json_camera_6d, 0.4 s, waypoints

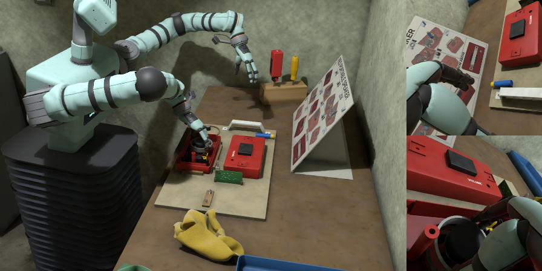R -10 22 1384, 16 82 55, 61 36 -71, 69, tips 13 -1 105, 20 82 107, 5 80 106. L 151 -217 1491, 1 86 50, -54 -42 73, 81, tips 13 10 103, 18 -89 104, 3 -89 105. Base. Camera 769, -1 -86 -50
{"right": {"position": [-0.010, 0.022, 1.384], "rotation": [0.780, -0.445, 0.441, 0.605, 0.355, -0.712], "gripper": 0.069, "thumb": [0.013, -0.001, 0.105], "index": [0.020, 0.082, 0.107], "middle": [0.005, 0.080, 0.106]}, "left": {"position": [0.151, -0.217, 1.491], "rotation": [-0.844, 0.279, -0.457, -0.536, -0.420, 0.733], "gripper": 0.081, "thumb": [0.013, 0.010, 0.103], "index": [0.018, -0.089, 0.104], "middle": [0.003, -0.089, 0.105]}, "base": [0.000, 0.000, 0.000]}

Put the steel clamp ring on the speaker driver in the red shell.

{"right": {"position": [-0.011, 0.028, 1.387], "rotation": [0.776, -0.466, 0.426, 0.604, 0.353, -0.714], "gripper": 0.054, "thumb": [0.012, 0.013, 0.106], "index": [0.019, 0.079, 0.108], "middle": [0.005, 0.071, 0.105]}, "left": {"position": [0.151, -0.217, 1.491], "rotation": [-0.844, 0.280, -0.457, -0.536, -0.420, 0.732], "gripper": 0.081, "thumb": [0.013, 0.010, 0.103], "index": [0.018, -0.089, 0.104], "middle": [0.003, -0.089, 0.105]}, "base": [0.000, 0.000, 0.000]}
